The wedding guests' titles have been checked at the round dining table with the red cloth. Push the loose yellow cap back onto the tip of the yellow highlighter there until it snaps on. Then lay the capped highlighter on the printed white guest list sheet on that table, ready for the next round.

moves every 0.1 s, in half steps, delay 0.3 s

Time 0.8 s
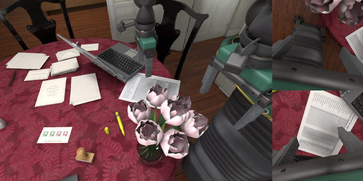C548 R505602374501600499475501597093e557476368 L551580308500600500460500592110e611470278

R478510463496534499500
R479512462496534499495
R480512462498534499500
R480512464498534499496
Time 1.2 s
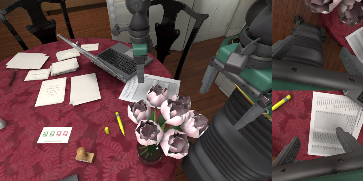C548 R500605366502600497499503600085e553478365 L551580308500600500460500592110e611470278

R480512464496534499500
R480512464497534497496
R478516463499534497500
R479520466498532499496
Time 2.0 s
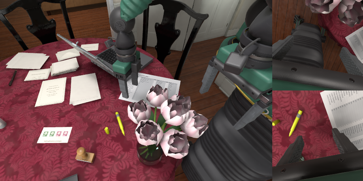C548 R490613351504600493548505587068e543487357 L551580308500600500460500592110e611470278

R480530464499534497500
R482532465499534497496
R481532467497532497500
R482530469497530497496
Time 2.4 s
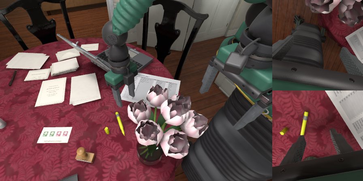C548 R486619343505600491569503572059e537493351 L551580308500600500460500592110e611470278

R484528470499528497500
R485526473498526499495
R487522478498524499500
R492518482500520500496
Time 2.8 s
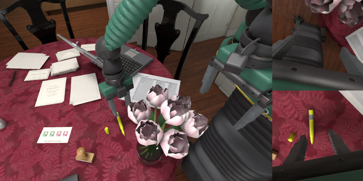C548 R481626336506599489585501553051e532501346 L551580308500600500460500592110e611470278

R494512487500514500500
R497506492500508500500
R500502496
hold
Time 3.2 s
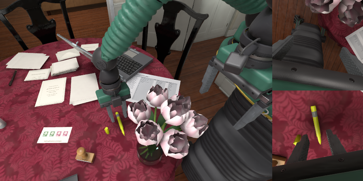C548 R479632332505599488592500539042e529507343 L551580308500600500460500592110e611470278

hold
hold
hold
hold
R503492499
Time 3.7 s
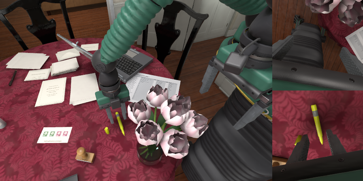C548 R478633331505599487593500536042e529508342 L551580308500600500460500592110e611470278

hold
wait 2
R503498499500500500497
R503500499
R504502501500502500500
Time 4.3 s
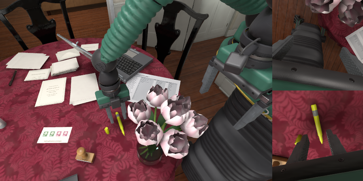C548 R478632331505599487593500536042e529508342 L551580308500600500460500592110e611470278

R504504501
R502506501
R502508501
R504508501500500500497
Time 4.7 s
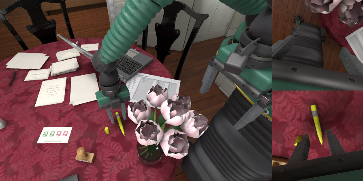C548 R478633331505599487593500536039e529508342 L551580308500600500460500592110e611470278

R504508501
R504508501500502500500
R504508501
R504506501
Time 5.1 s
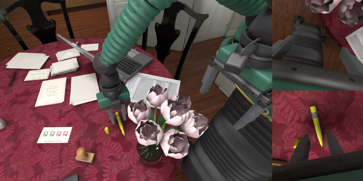C548 R478635332505599487593500536036e528509343 L551580308500600500460500592110e611470278

R503506503
R503508503499500502497
R502508501499502502497
R502508501
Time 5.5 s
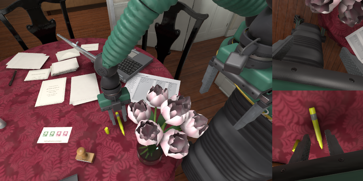C548 R479638332505599487594500535036e527511343 L551580308500600500460500592110e611470278

R502508501
R502510501
R502508501
R502506501
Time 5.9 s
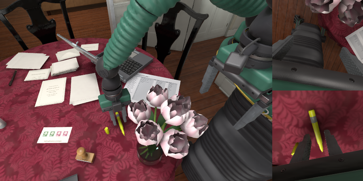C548 R479640333505599487594500534033e526512343 L551580308500600500460500592110e611470278

R502504501500502500497
R503500499500502500497
R503498499500500500500
R502498501
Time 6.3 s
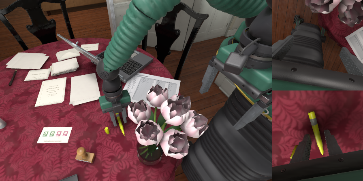C548 R478643333505599487594500534032e525514344 L551580308500600500460500592110e611470278

R504500501
hold
R503498499
R503498499
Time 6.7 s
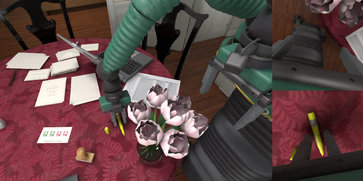C548 R478643333505599487594500533030e525515344 L551580308500600500460500592110e611470278

R503500499
hold
hold
R503498499
R503500499
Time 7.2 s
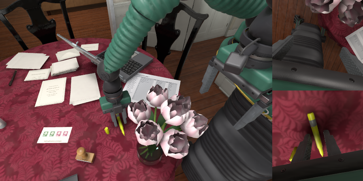C548 R479644333505599487594500533030e525515344 L551580308500600500460500592110e611470278

R503500499
R500500500
hold
R503496499
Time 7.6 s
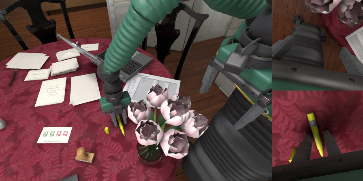C548 R479644333505599487594500533030e525515344 L551580308500600500460500592110e611470278

hold
hold
hold
hold
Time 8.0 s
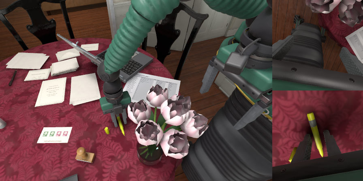C548 R479644333505599487594500533030e525515344 L551580308500600500460500592110e611470278

hold
R500498500500500500494
hold
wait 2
R503496499500500500494
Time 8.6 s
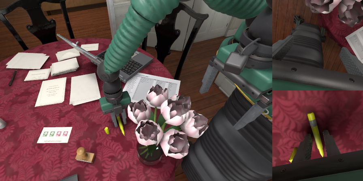C548 R479644333505599487594500533024e525516344 L551580308500600500460500592110e611470278

hold
R503496499500500500494
hold
R502498501500500500496
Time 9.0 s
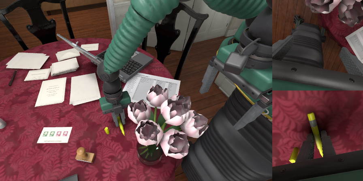C548 R479644333505599487594500533018e524516344 L551580308500600500460500592110e611470278

hold
R503496499499500502494
hold
R503496499500500500500
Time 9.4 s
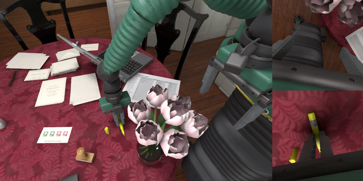C548 R479644333505599486594500533011e524516344 L551580308500600500460500592110e611470278

hold
hold
R502492501
R502486501
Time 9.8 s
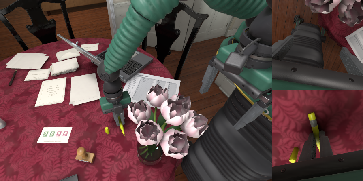C548 R479644333505599486594500533011e525515344 L551580308500600500460500592110e611470278

R504474501498500499500
R507466505494502498500
R508458507493502497500
R509452510493502497500
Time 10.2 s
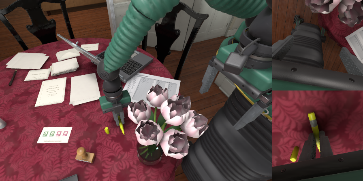C548 R479643333505599486594500534011e525515344 L551580308500600500460500592110e611470278

R516450515491502496500
R521452517489502496500
R528456526487502495500
R531460536485502494500
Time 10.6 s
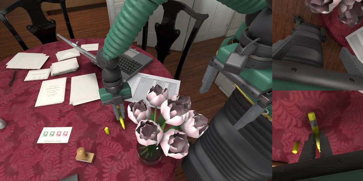C548 R480634335506598481595500532011e527508348 L551580308500600500460500592110e611470278

R536466540483504493500
R540472541481504493500
R543474545481502495500
R544478547481502495500
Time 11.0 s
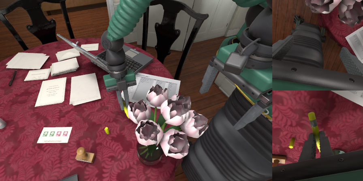C548 R486625342509595471595500530011e530501357 L551580308500600500460500592110e611470278

R543482549481504495500
R543486549480502492500
R537486549480502492500
R534488550481502495500
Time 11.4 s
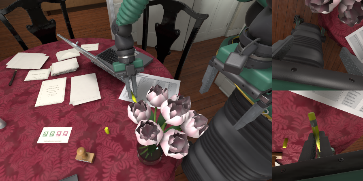C548 R494621352512590458596501528011e533497370 L551580308500600500460500592110e611470278

R530490550481502495500
R527492551481502495500
R525494551481502495500
R523496550483502495500
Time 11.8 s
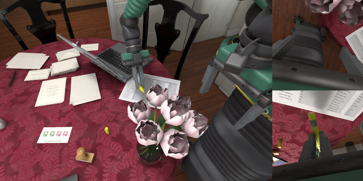C548 R502619363515582445597500526011e534498382 L551580308500600500460500592110e611470278

R521498545483500495500
R519498540484500496500
R517498534486502497500
R514498529490502498500
